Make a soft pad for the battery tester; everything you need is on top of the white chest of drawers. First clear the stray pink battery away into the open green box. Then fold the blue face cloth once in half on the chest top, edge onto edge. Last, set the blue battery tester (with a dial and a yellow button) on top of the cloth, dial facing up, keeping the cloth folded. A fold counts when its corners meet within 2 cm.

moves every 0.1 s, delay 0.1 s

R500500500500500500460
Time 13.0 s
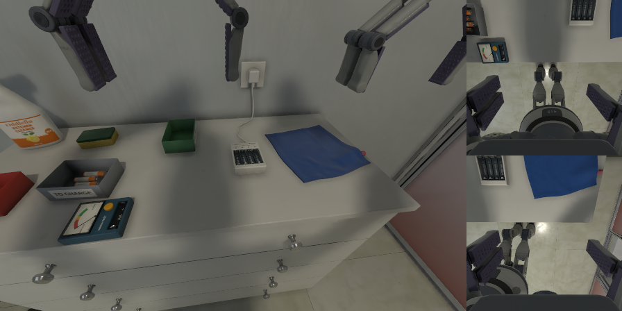C540 R555519313500600500599500512120e600489271 L484514300500600500599500512120e431480266

R500502502500498500500 L497501500501502500500
R499506505500496500500 L492503500502504500500
R499513511500491500500 L483507501504508500500
R498520517500486500500 L474510502506512499500
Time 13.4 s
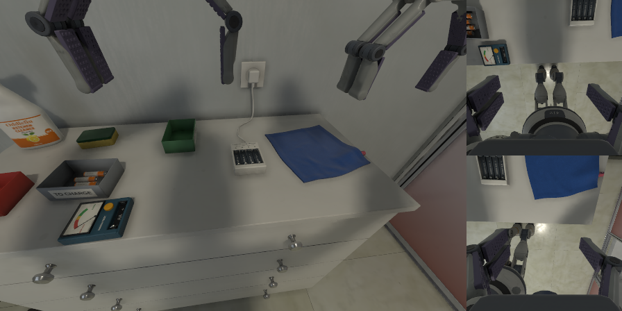C540 R555520314500600500599500516092e600490272 L482515300500600502600500509120e429480266

R498524521500482500500 L467512503507515499500
R497527523500481500500 L463514503508517499500
R497528524501480500500 L464514503508517500500
R497529524501480500500 L465513502508516500500
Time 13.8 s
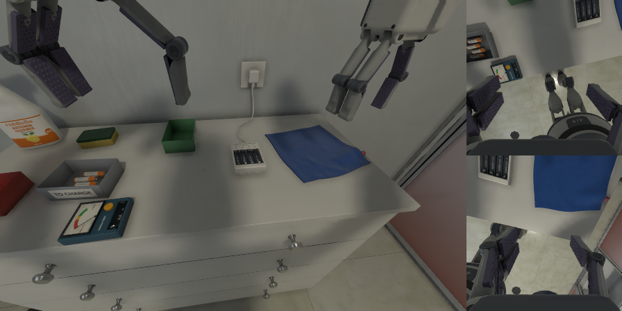C540 R554530323500600499592500540080e599494277 L469520301503599513599498487120e415485263

R498528524501480500500 L471511502506513500500
R498528524501480500500 L480508502504509500500
R498528524501480500500e495515515 L489504501502505500500
R498528524501480500500e494516516
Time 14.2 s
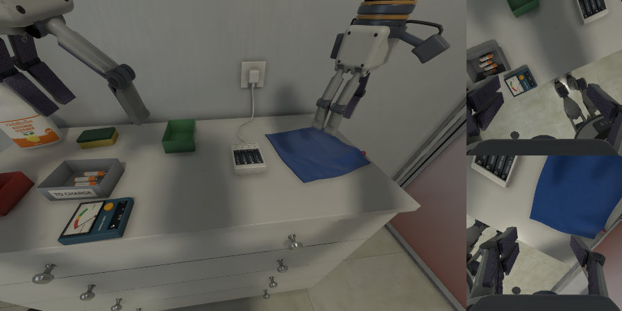C540 R553542332501600499577500564080e597498283 L459524302507598520595500470120e402492258

R497529524501479500500
R497529525501479501500
R497529524501480501500
R498528524501480500500
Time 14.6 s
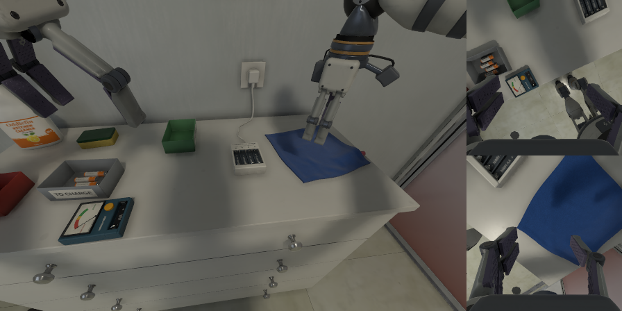C540 R552554342500600499556501583080e594505289 L458524302507598520595500470120e401493258

R497528523501480500500
R497529523501481500500
R498529520501484500500
R498530515502488500500
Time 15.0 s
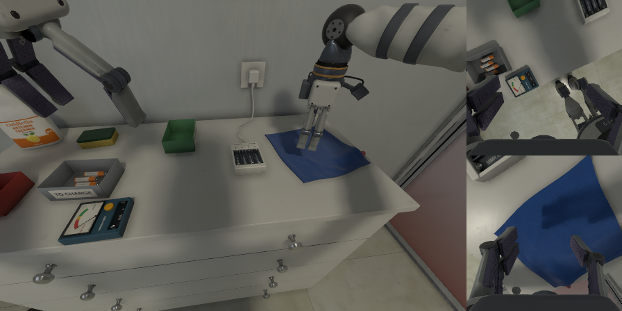C540 R551565351500600499531501595080e589510295 L458524302507598520595500470120e401493258

R499528509502493500500e500515506
R500525504501497500500e502514503
R500519501
R500511500
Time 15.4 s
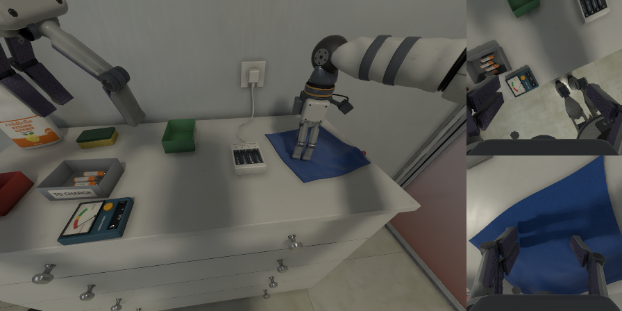C540 R551576354500600499523501597080e587516298 L458524302507598520595500470120e401493258

R500506500
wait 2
R498501500
R496501499
R491501499
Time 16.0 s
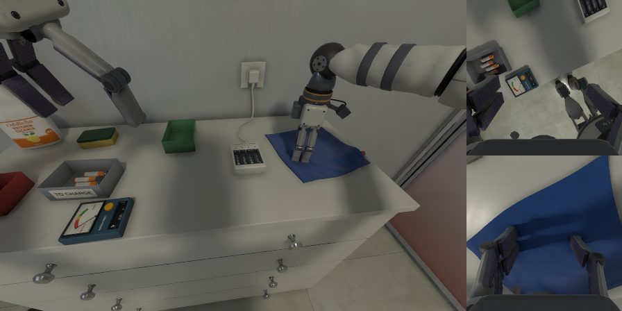C540 R550578355500600500523500597080e587517298 L458524302507598520595500470120e401493258

R488501498
R485501498
R484501498
R484501498
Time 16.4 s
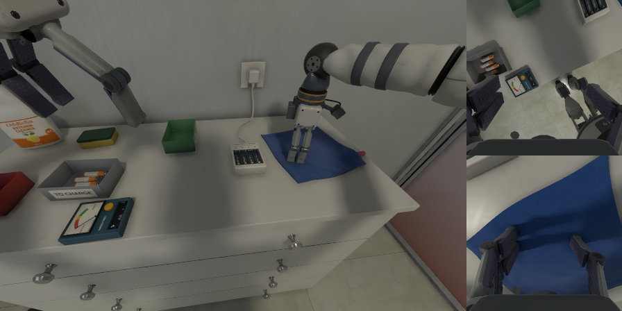C540 R546578354500600500523500597080e585517299 L458524302507598520595500470120e401493258

R485501498
R488502499
R492502500
R496501500
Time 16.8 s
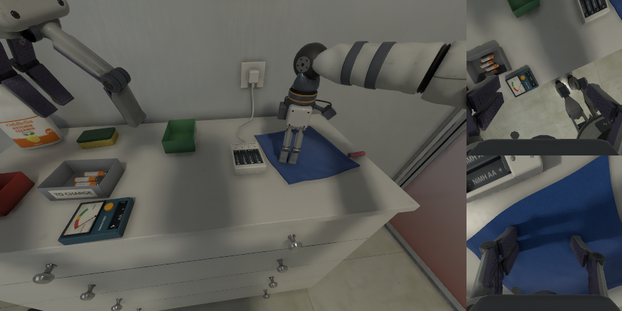C540 R541578353500600500523500597080e582516300 L458524302507598520595500470120e401493258

hold
hold
hold
R500497500
R503491500500499500490
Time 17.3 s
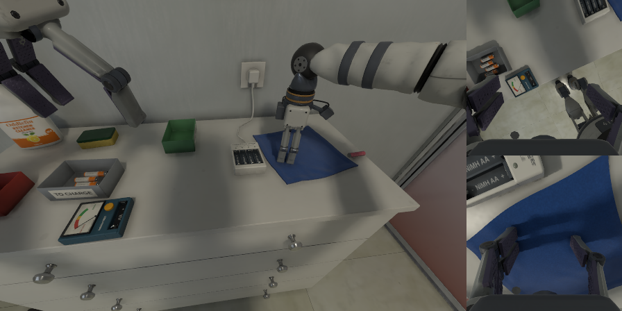C540 R540578353500600500523500597080e581516300 L458524302507598520595500470120e401493258

R511483500500496500490
R522477499500494500460e514495493
R535475499500491500460
R545477499500488500460
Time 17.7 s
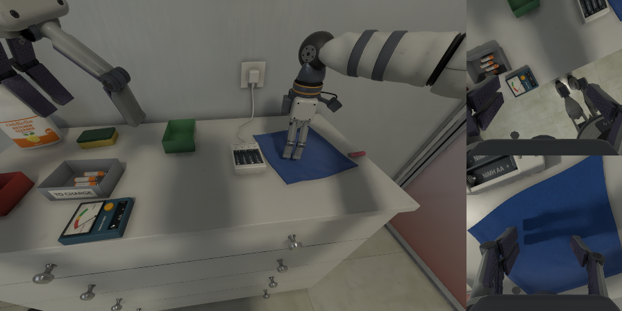C540 R544572353500600500518500598076e584514298 L458524302507598520595500470120e401493258

R552481499500486500474
R554486499500486500500
R556492499500486499500
R557496499500487499500e522507487
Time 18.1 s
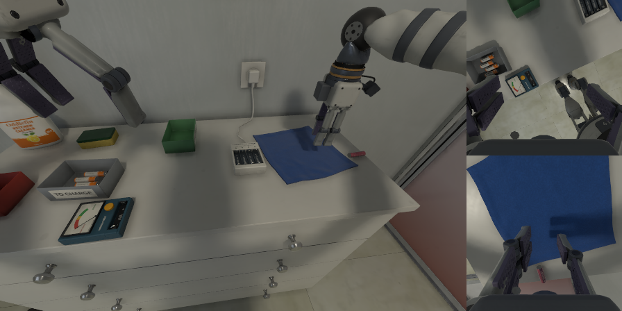C540 R564564353499600500500500600038e594512293 L458524302507598520595500470120e401493258

R555498499500487499500
R551500498499488499500 L500500500
R539500499500491499500
R526500500500494499500
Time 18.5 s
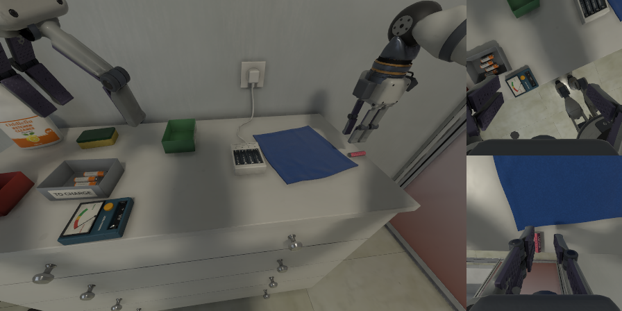C540 R585562352499600500482500598030e602514287 L458524302507598520595500470120e401493258

R513500500
hold
hold
hold
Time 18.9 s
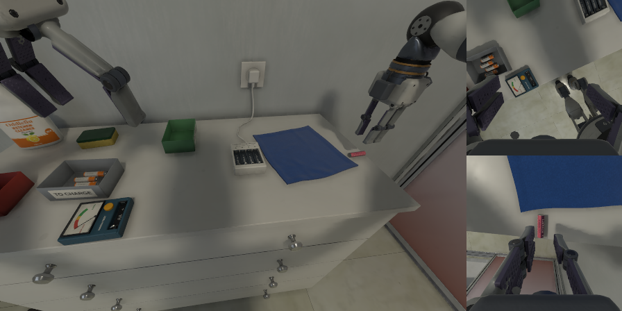C540 R592563352500600500477500597030e604515286 L458524302507598520595500470120e401493258

R499505499500501500497
R499512498
R498522495500502500500
R497528494500503500500
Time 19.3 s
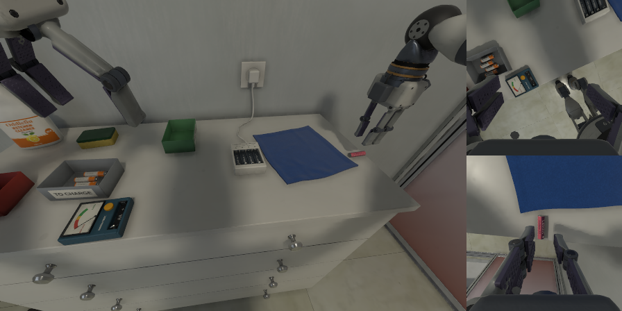C540 R592565352500600500478500597030e605516286 L458524302507598520595500470120e401493258

R497528494500503500500
R498523496
R500516498
R500509500
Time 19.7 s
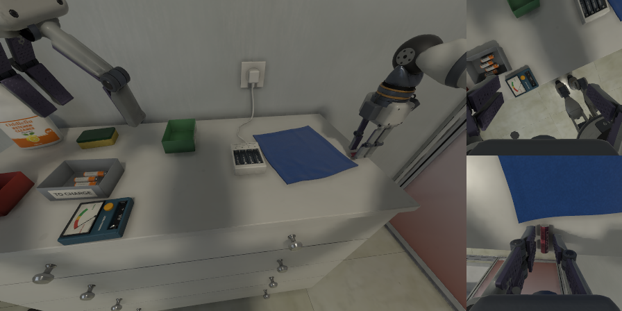C540 R591575350500600500481500598027e608519284 L458524302507598520595500470120e401493258

R500504500
hold
R500501500500500500482
hold
hold
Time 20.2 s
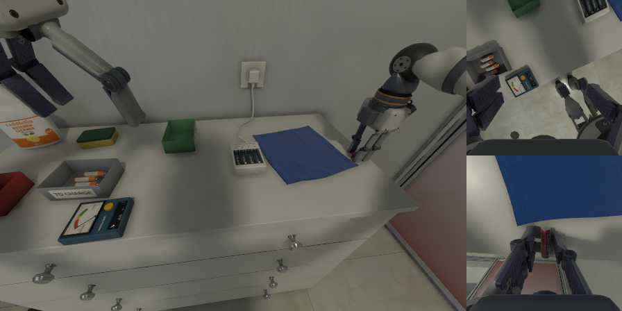C540 R591577350500600500481500598027e608520284 L458524302507598520595500470120e401493258

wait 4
R500500500500500500495
hold
hold
R499496499e502502500
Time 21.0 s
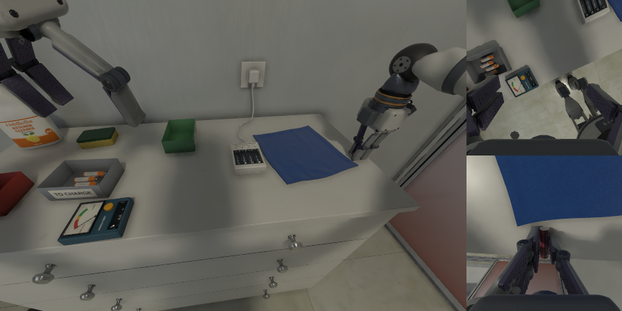C540 R591577349500600500481500598013e608520284 L458524302507598520595500470120e401493258

R498491498
R495482496
R491473495
R487467493
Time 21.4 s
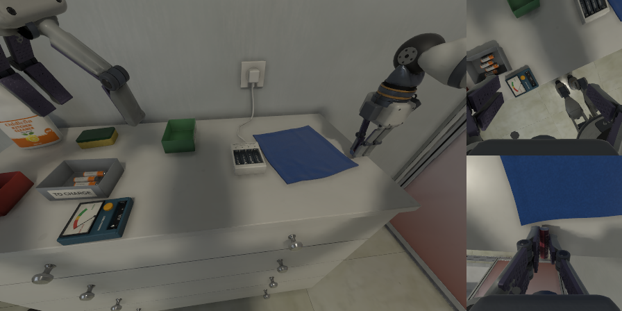C540 R590572348500600500481500598013e608519283 L458524302507598520595500470120e401493258

R484466493
R486472495
R490481496
R495490498
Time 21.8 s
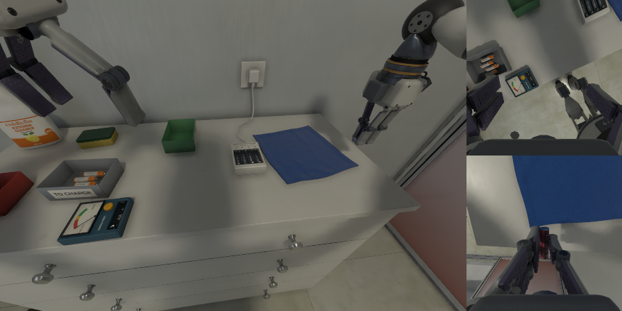C540 R584560346500600500481500598013e607514283 L458524302507598520595500470120e401493258

hold
hold
hold
R492500502501500501500
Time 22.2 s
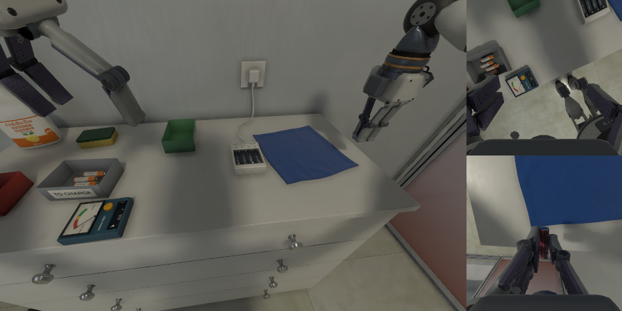C540 R583558346500600500481500598013e606512283 L458524302507598520595500470120e401493258

R483499504502501502500
R467496506504501503500e493500507
R456495508505500504500
R447495510506500505500
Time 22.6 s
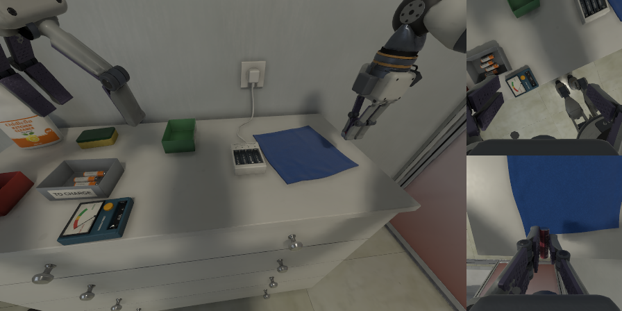C540 R574557347498600504482496598013e604512284 L458524302507598520595500470120e401493258

R443494511507501506500
R442495512507501506500
R441496512507501506500e478496514
R442498512507501506500e478500514
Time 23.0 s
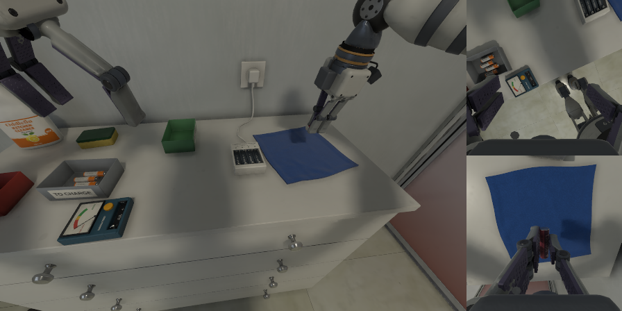C540 R552556352491599512483487598013e597509290 L458524302507598520595500470120e401493258

R441499511508500506500
R441500511508500506500
R440499512508501506500
R441499512507501506500
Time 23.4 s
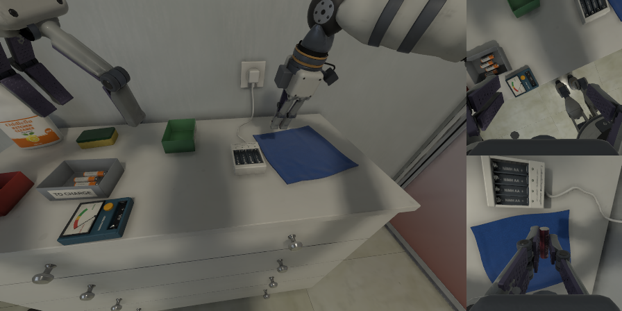C540 R528555356484596522485476596013e586508295 L458524302507598520595500470120e401493258

R441500512508501506500e467501512
R441499512508500507500e465503512
R441500512508500507500e465503509
R441500512508501506500e460501507
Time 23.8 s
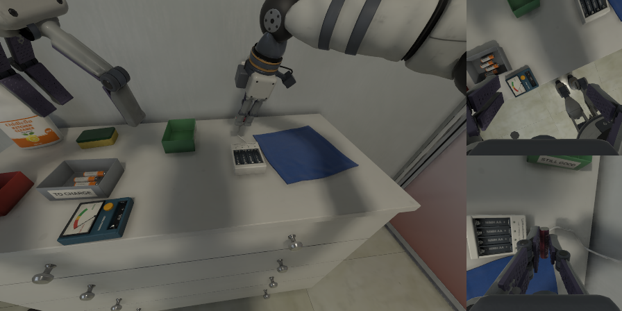C540 R505555360477593530489467594013e572508300 L458524302506598520595500470120e401493258

R441501512508501506500e458504506
R442501512508501506500e457508505
R442502512508501506500
R444502511508501506500
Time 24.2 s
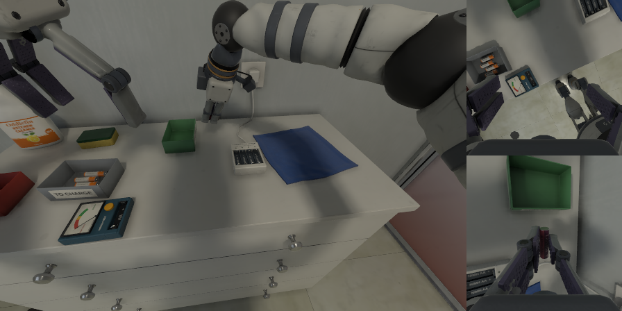C540 R481556365471587539492457590013e555510303 L458524302506598520595500470120e401493258

R448502511508501505500
R460502509507501504500
R473501506505500503500
R487500504503500502500
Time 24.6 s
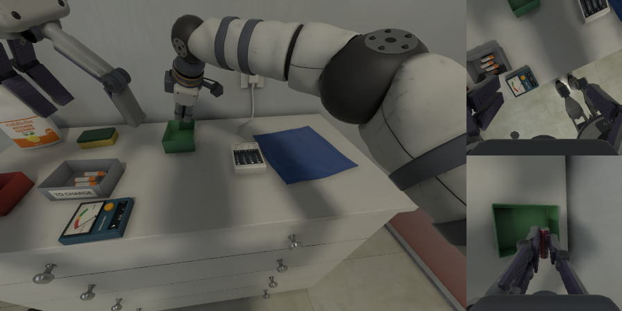C540 R463557368467582546496450586013e537514301 L458524302507598520595500470120e401493258

hold
hold
hold
hold
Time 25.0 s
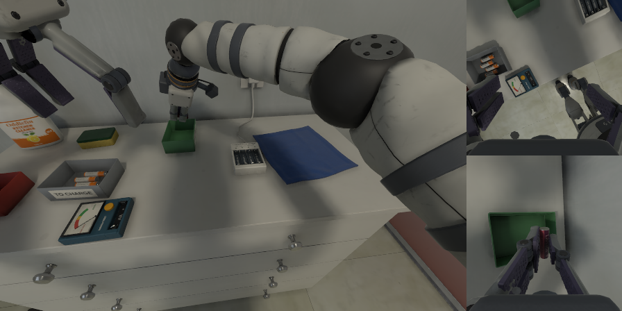C540 R460557369466581548497448585013e534515300 L458524302507598520595500470120e401493258

hold
R500504500500500498500
R499509500500501496500
R498518501501501493500
R498523501501501491500
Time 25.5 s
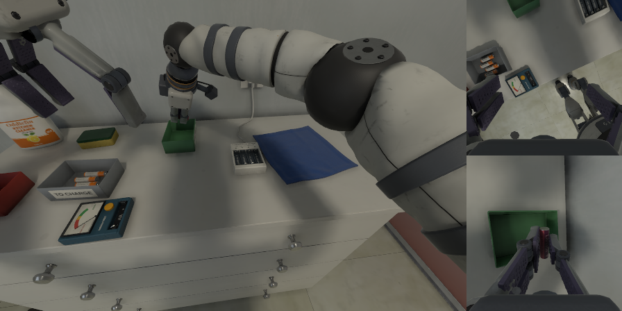C540 R460559369469582548495448586013e532516300 L458524302507598520595500470120e401493258

R498526501501502490500
R498526501501502491500
R498523501501501493500
R498518500
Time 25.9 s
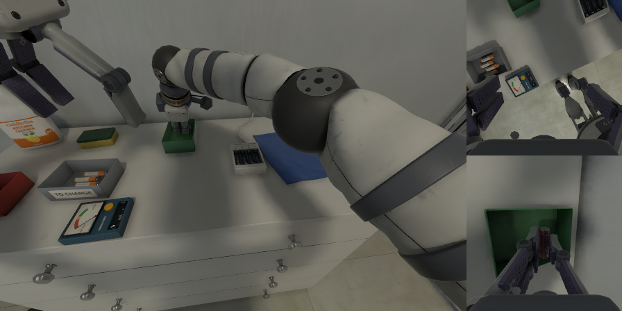C540 R460570370480585549490448585013e523521297 L458524302507598520595500470120e401493258

R499511500
R499506500
R500503500
hold
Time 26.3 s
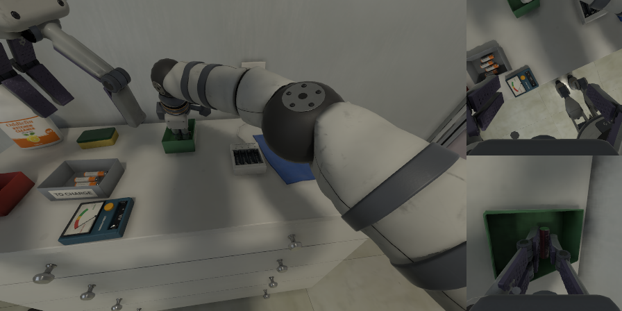C540 R459574370481585550489448585013e520524297 L458524302507598520595500470120e401493258

hold
hold
R500500500500500499514
R500500500500500499511
hold
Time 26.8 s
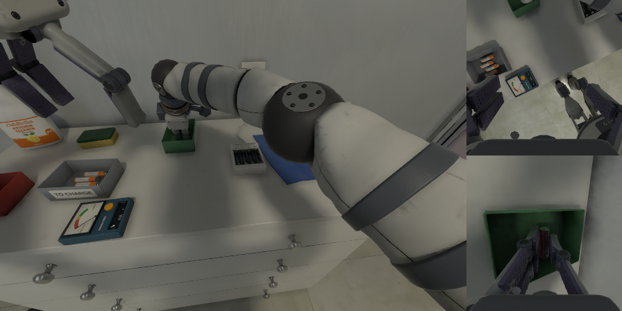C540 R459574370482585550489448585013e520524297 L458524302507598520595500470120e401493258

hold
hold
hold
hold
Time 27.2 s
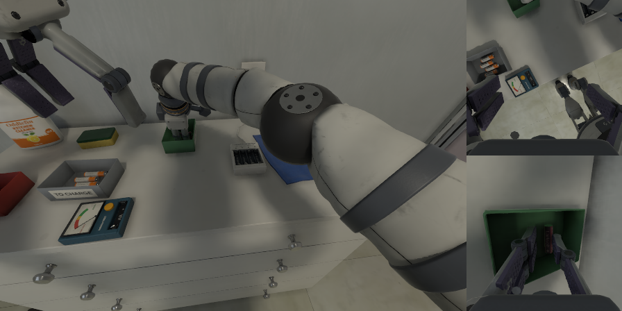C540 R459574370482585550489448585024e520525296 L458524302507598520595500470120e401493258

hold
hold
hold
hold
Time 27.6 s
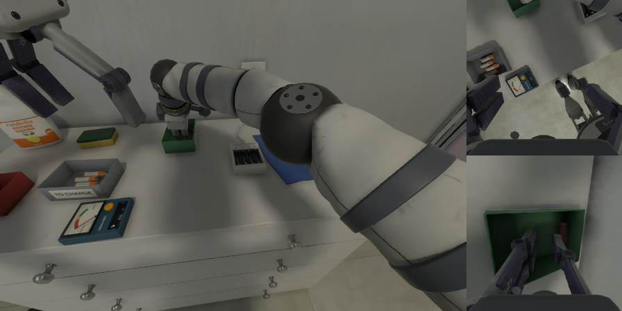C540 R459574370482585550489448585024e520525296 L458524302507598520595500470120e401493258

R500493500
R501485500
R503473499
R507465498500501500506e510483500
